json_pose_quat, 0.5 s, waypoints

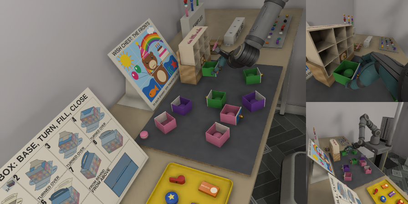R 540 26 80, 69 -4 -72, -6 -100 0, 48, tips 12 5 105, 18 65 106, 3 65 105. Base. Camera 311 948 677, 41 -68 -61, -91 -38 -19
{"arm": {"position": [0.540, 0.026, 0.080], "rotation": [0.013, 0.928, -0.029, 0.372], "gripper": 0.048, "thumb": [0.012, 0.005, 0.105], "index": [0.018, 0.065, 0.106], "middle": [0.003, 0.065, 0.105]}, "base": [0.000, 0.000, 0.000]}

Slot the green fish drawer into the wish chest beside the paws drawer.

{"arm": {"position": [0.557, 0.020, 0.078], "gripper": 0.034, "thumb": [0.013, 0.014, 0.105], "index": [0.018, 0.060, 0.105], "middle": [0.003, 0.062, 0.104]}}
